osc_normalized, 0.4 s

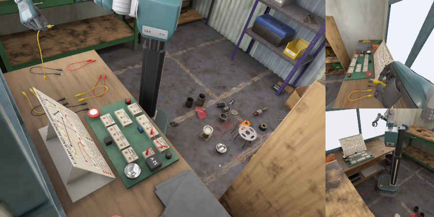R 339 -429 1164, -20 51 -83, 93 37 0, 1, tips 18 35 106, 20 55 108, 7 46 62, -10 43 56, -22 42 50. Base. Camera 1211 182 1791, -67 -3 -74, -19 97 14

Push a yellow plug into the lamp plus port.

[0.080, 0.470, 0.124, -0.009, -0.013, 0.447, 1.00, -0.006, -0.004, 0.001, 0.000, 0.000, 0.000, 0.000, 0.000, 0.000, 0.000, 0.000, 0.000, 0.000, 0.000, 0.000, 0.000, 0.000, 0.000]
